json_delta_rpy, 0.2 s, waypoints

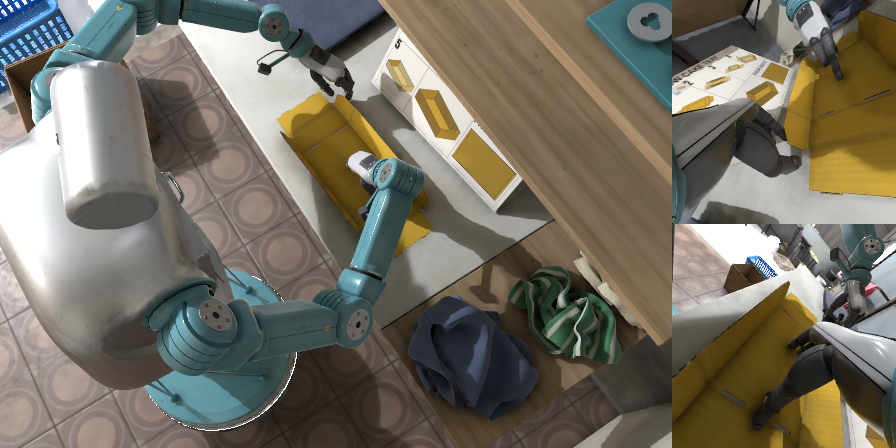R 499 -39 810, 1 0 -100, -1 100 0, 78, tips 15 -17 120, 16 108 123, 6 44 74. L 576 173 828, 14 -22 -97, -52 82 -26, 17, tips 15 -24 124, 16 -69 125, 6 -44 74. Base. Camera 173 -546 2155, 16 32 -93, 83 -55 -5

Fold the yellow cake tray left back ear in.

{"right": {"position": {"x": 0.6, "y": -4.5, "z": -11.9}, "rotation": {"roll": -2.7, "pitch": 0.4, "yaw": -0.7}, "grip": 0.65, "thumb": {"thumb_x": 0.4, "thumb_y": 0.8, "thumb_z": 0.9}, "index": {"index_x": -1.3, "index_y": -4.0, "index_z": 1.0}, "middle": {"middle_x": 0.2, "middle_y": -0.5, "middle_z": 0.5}}, "left": {"position": {"x": -26.8, "y": -1.6, "z": 1.0}, "rotation": {"roll": 0.1, "pitch": -0.1, "yaw": 0.0}, "grip": 0.19, "thumb": {"thumb_x": 0.2, "thumb_y": 0.2, "thumb_z": 0.0}, "index": {"index_x": -0.3, "index_y": -0.9, "index_z": 0.0}, "middle": {"middle_x": -0.2, "middle_y": 0.0, "middle_z": -0.2}}, "base": {"forward": 0.0, "left": 0.1, "turn_left": 0.0}}
